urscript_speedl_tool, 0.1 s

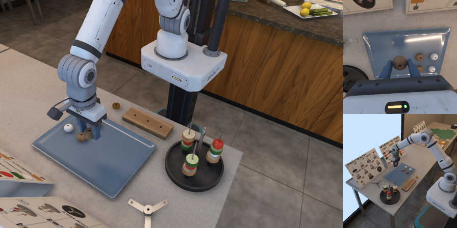R -194 570 480, 0 100 0, -88 0 48, 42. Base. Camera 708, 7 70 71, 99 -10 0

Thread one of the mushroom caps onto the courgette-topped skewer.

speedl(in_tool([-0.060, -0.176, -0.095, 0.00, 0.00, 0.00]), a=5)
rq_move(165)
set_base([0.000, 0.000, 0.00])
